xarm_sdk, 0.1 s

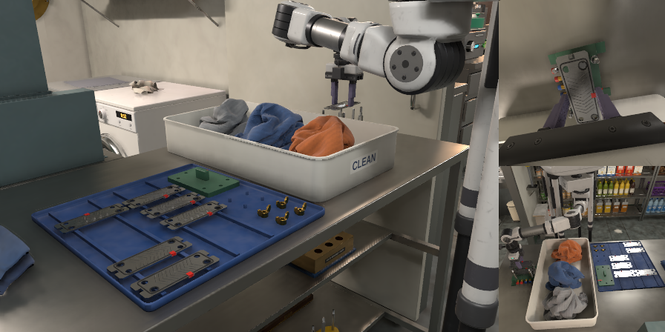R 492 -549 133, 0 0 -100, -94 34 0, 49. Base. Camera 205 821 403, 39 -86 -33, -91 -40 -3
arm.set_servo_cartesian([492.4, -549.0, 133.1, -179.8, 0.2, -109.7])
arm.set_gripper_position(378)
base.move(0.0, 0.0, 0.0)

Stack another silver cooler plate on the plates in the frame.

arm.set_servo_cartesian([492.4, -549.0, 121.6, -179.8, 0.2, -109.7])
arm.set_gripper_position(293)
base.move(-0.1, 0.0, 0.0)
